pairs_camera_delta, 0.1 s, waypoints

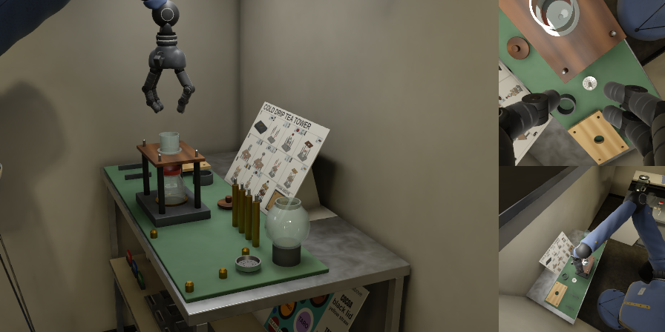R -238 -180 1682, 0 95 30, -96 -9 27, 49, tips 0 -37 177, 15 34 178, -15 36 178. Base. Camera 643, 1 -95 -31

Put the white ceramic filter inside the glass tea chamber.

position x=+0 y=-12 z=+38 rotation rx=+0.1 ry=+11.5 rz=+3.6 grip=-10 thumb thumb_x=+0 thumb_y=+4 thumb_z=+0 index index_x=+0 index_y=-2 index_z=+0 middle middle_x=+0 middle_y=-4 middle_z=+0 | base forward=+0 left=+1 turn_left=+0.0
